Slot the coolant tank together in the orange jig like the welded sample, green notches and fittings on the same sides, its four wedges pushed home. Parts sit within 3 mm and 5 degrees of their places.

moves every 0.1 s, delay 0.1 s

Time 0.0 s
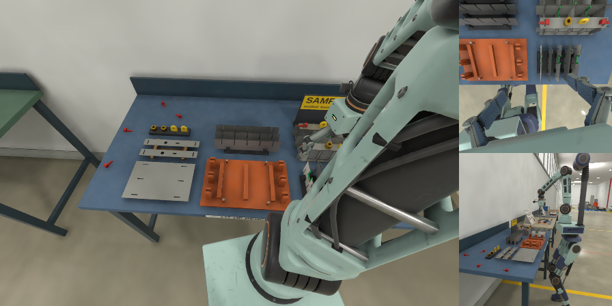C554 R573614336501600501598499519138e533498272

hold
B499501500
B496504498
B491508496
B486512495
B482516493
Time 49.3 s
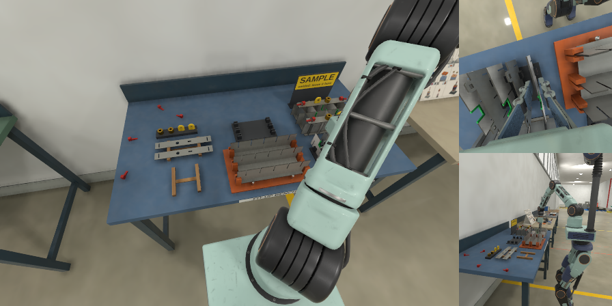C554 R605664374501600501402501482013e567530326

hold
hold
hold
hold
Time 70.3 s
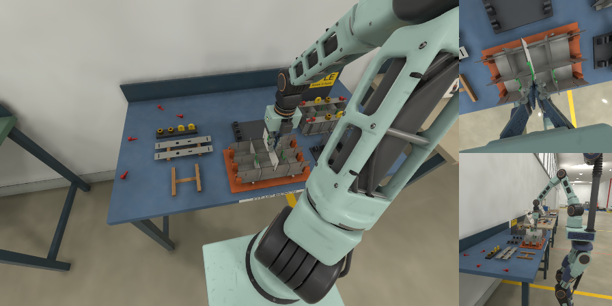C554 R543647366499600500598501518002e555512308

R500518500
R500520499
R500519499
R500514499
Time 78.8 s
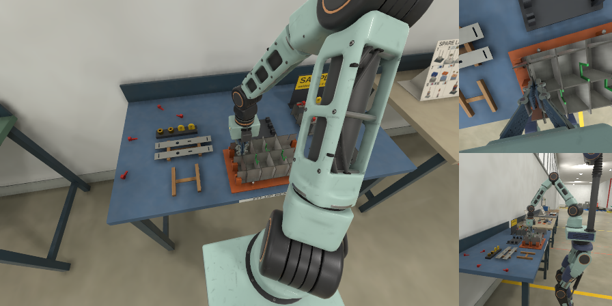C554 R514658369499600501598501518002e543518323

hold
R500501499500500500510
hold
R500501500
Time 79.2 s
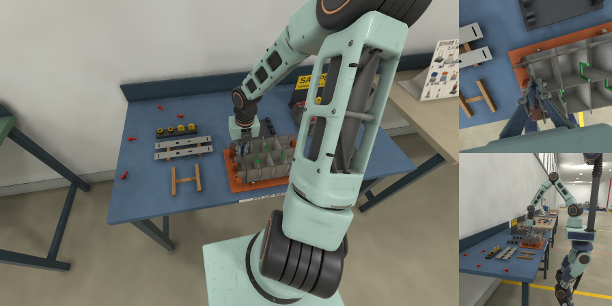C554 R514658369499600501598501518011e543518323

hold
R500493501
R500479500
R505469501
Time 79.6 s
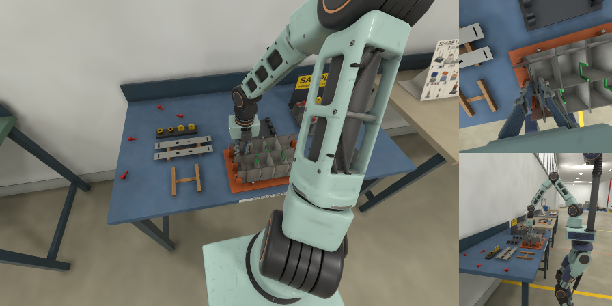C554 R514654369499600501598500518016e544516320

R512465502
R528474505499500500504
R549489509
R564500511e531505494
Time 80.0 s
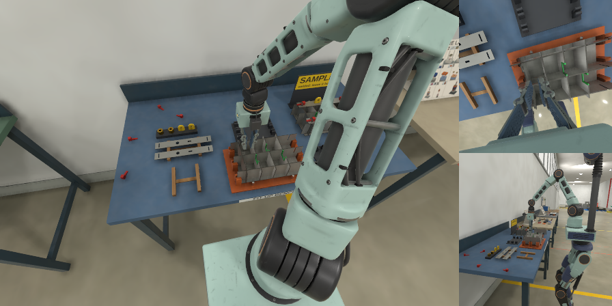C554 R523643371500600501598500518020e547512313

R566504511e533508496
R565504511e530509497
R564503511e528510498
R567504511e529512498
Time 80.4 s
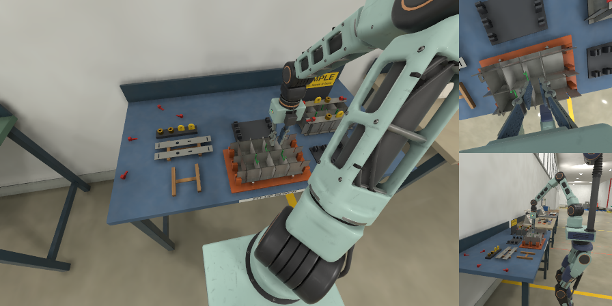C554 R552645375499600500598501518020e560515310

R566504511e529515498
R566504511e528517499
R566503511e527518500
R566503511e527520501
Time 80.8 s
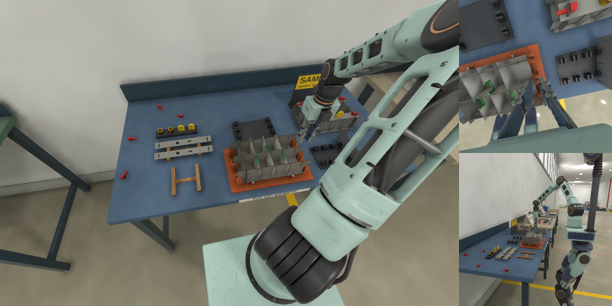C554 R582646379499600500598501518020e573522310

R566504511e527523502
R565504511e525526503
R566504511501500498500e524529505
R563504511e522531506
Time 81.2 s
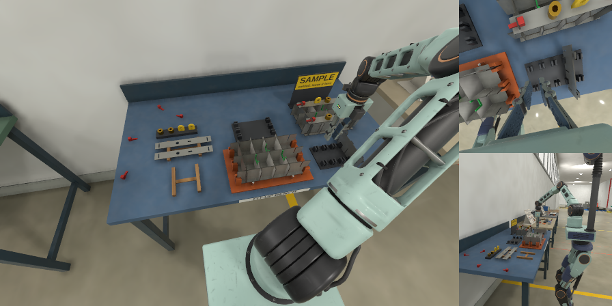C554 R611648384499600500598501518020e586533311

R557504510
R544508508
R524514505
R511513503
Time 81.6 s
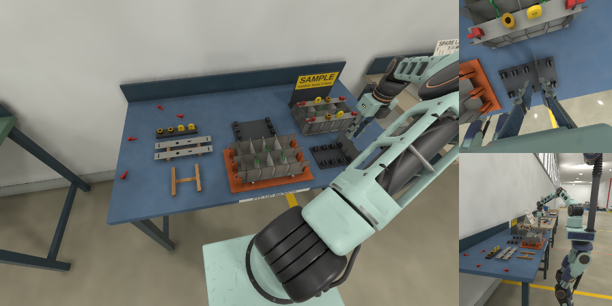C554 R633650387500600500598500518020e594547314

hold
hold
hold
hold
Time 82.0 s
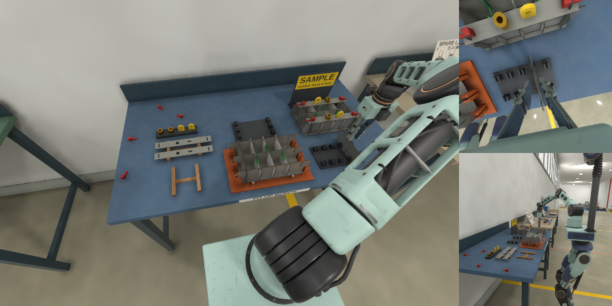C554 R634653387501600501598499518020e595550315

hold
R500512500
R500522500
R500525501
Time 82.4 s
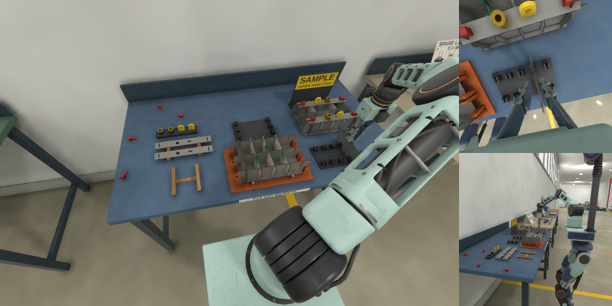C554 R634656387501600501598499518020e596551316

R500521500
R500512500
hold
hold
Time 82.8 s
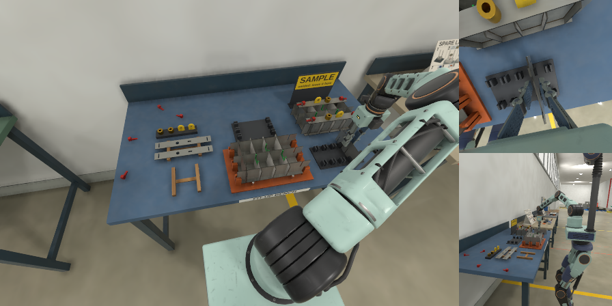C554 R634663388501600501598499518020e597555317

R499500500500500500480
hold
R500500500
hold
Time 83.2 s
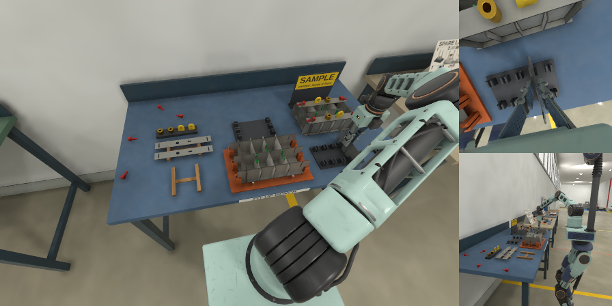C554 R634663388501600501598499518005e596555317

hold
hold
hold
hold
R500486500
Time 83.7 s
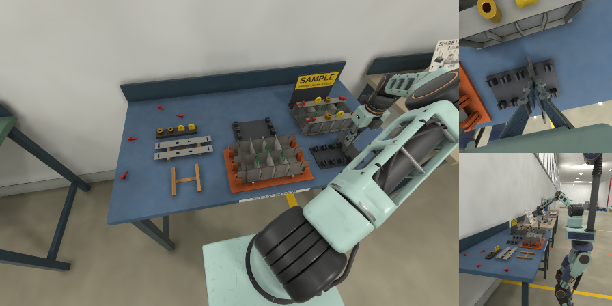C554 R634663388501600501598499518002e597555317

R498473500
R488463498
R475463496e489468489
R458469494e484464488
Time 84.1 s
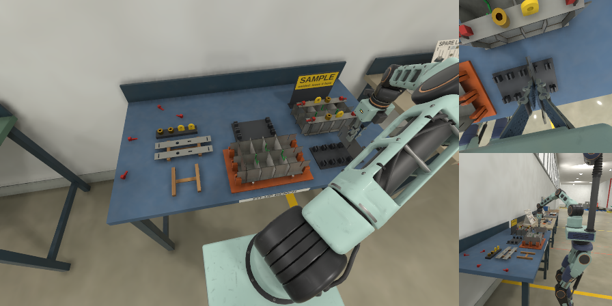C554 R632654387501600501598499518002e594548315

R443477492
R436483490
R437483490
R436483490
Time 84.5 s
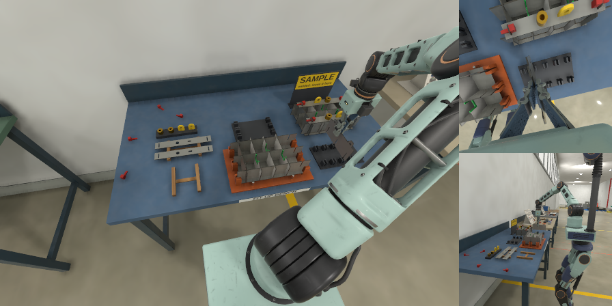C554 R610643384502600502598498518002e585531310

R437484491e474475493
R439488491
R443492492
R459500495
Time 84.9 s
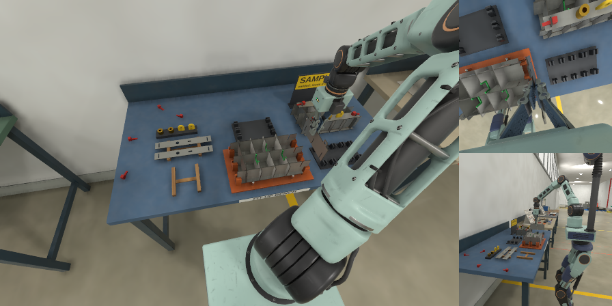C554 R582637380501600501598498518002e572519307

R475506497
R491506499
R497502499
hold
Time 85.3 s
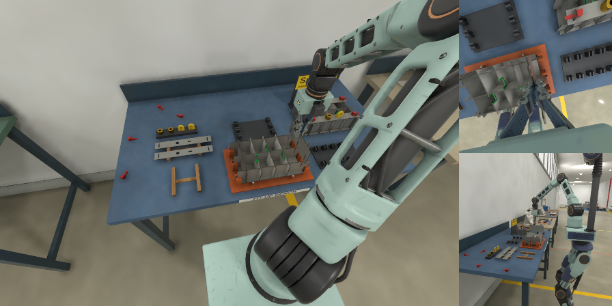C554 R569639379501600501598499518002e567517307

hold
hold
R500503500499500501500
R500508500
R500515500
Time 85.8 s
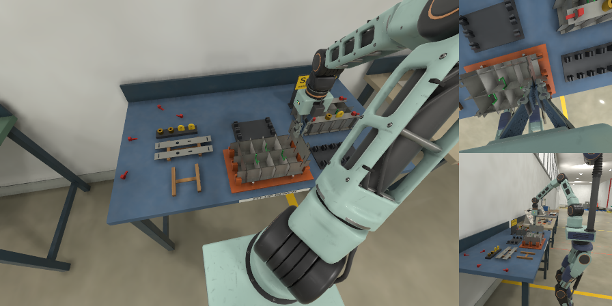C554 R569639379500600501598500518002e568517308

R500519500
R500520500
R500517500
R500519499
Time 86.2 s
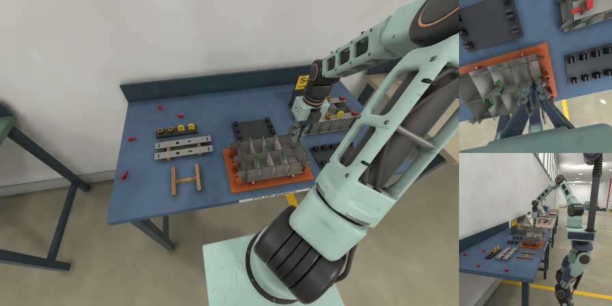C554 R569647379499600500598500518002e569521312

R500520500
R500519500
R500513500
R500507500e505505502
